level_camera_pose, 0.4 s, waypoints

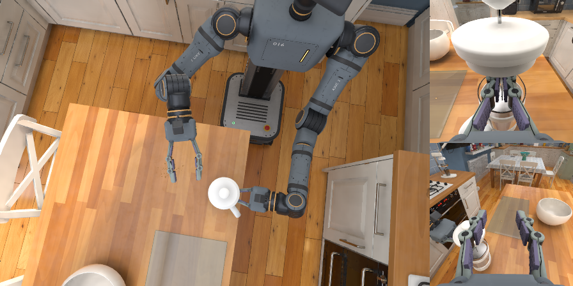R -75 727 45, 9 27 -96, -100 0 -10, 53. L 33 925 -5, -95 26 16, 16 0 99, 4. Camera 2062, 0 98 18, 100 0 0
R481682261509527404400500490053 L508731249405526516516500599004

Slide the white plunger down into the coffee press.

R488684260509528404400500490053 L508731249405526516516500599000
